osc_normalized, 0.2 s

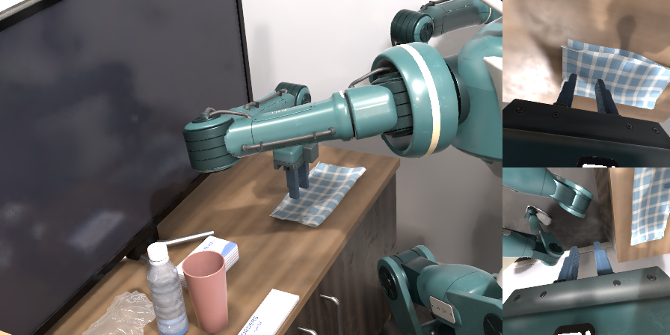R 249 112 695, 0 0 -100, 72 70 0, 26. L 353 319 558, 1 0 -100, 68 -73 1, 33. Camera -954 711 1421, 84 -19 -51, -28 -95 -11

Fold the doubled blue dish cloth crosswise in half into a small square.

[0.000, 0.000, 0.000, 0.000, 0.000, 0.000, 0.53, 0.183, -0.200, 0.032, 0.008, 0.005, 0.000, 0.40]
